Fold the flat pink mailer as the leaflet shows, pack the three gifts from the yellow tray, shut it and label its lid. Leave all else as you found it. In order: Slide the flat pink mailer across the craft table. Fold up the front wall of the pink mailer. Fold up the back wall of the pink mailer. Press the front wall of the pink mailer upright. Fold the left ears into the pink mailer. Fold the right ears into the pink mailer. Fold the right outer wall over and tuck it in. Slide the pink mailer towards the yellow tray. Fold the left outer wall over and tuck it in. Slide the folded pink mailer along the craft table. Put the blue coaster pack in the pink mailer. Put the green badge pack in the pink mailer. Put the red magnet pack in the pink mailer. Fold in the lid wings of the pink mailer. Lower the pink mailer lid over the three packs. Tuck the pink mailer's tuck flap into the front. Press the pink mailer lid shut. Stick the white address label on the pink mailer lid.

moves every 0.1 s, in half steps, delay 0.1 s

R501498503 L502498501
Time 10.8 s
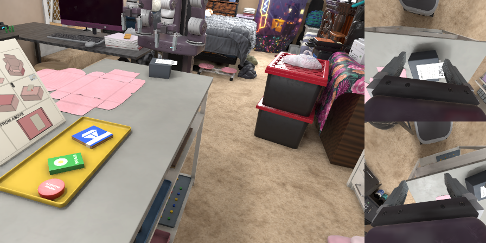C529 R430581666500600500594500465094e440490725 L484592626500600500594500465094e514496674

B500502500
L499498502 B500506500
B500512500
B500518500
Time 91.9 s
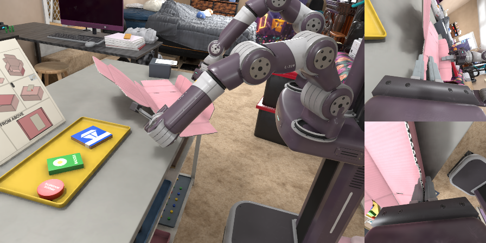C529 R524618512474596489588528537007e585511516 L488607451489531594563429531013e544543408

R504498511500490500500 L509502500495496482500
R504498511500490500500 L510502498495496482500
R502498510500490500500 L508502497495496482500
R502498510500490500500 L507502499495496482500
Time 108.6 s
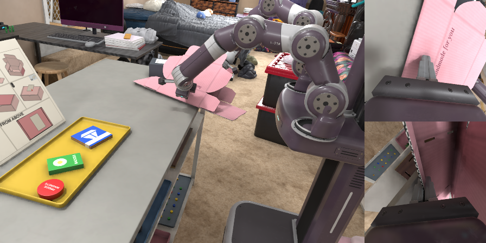C529 R536617550446572456457432441007e596518550 L513612521513559580521420556000e552532451

hold
hold
R501500494495502502500 L502502510
R501500494491502505500 L501504512
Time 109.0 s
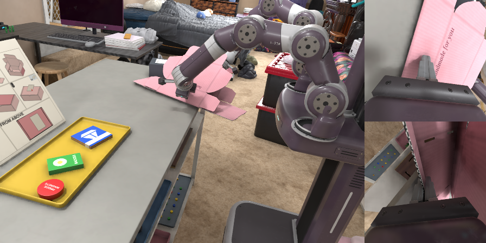C529 R536617550446572456457432441007e596518550 L513612522513559580521420556000e552532451

R501500494491502505500 L500504513
R501500494494502504500 L500502513500498500500
R502500492494502504500 L498502513
R503500493491502505514 L498502513
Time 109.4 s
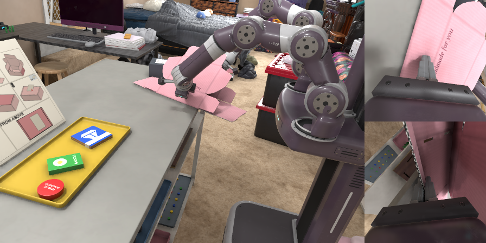C529 R536617550445569453459429443007e596519551 L513613523513560579521420557000e552533452

R503502495494502504509
R503502499
R506496505 L502502501500498500500
R513490510498500499505
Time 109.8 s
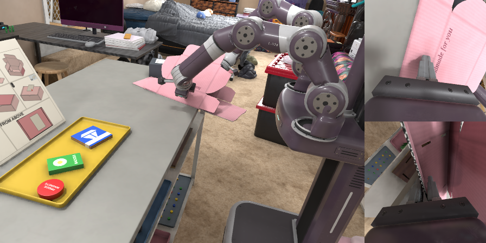C529 R537618550443567452460426446016e596521552 L513613524513559580521420556000e551534453

R518486513
R521484517 L502502501
R519482520 L502504501
R518482522 L502504501497498501500
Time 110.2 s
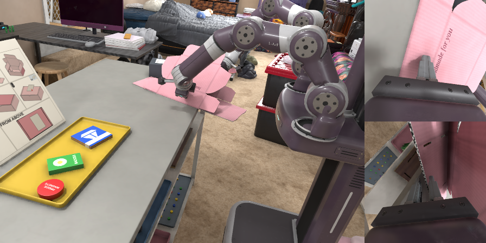C529 R540615554443566451459426446021e598519553 L513613524512559580521420556000e552534453

R520482518 L503504504
R522484519502500501495e510484511 Le500504504
R526488530506500496500 L504506502
R532492544511500490494 L504506502497500501500
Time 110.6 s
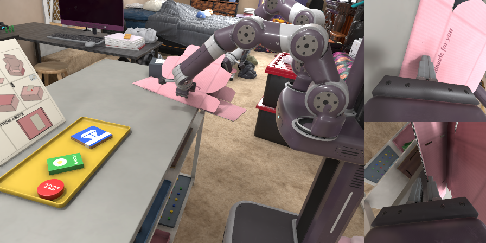C529 R545611558443567452459427446016e602516555 L513613525511560579520421557000e552533453

R532494549514500489500 L504508502
R530494548516500490497 L504508502496500500500
R532494549517500488500 L505510504493498501500
R533494551517500488494 L506514505493498501500
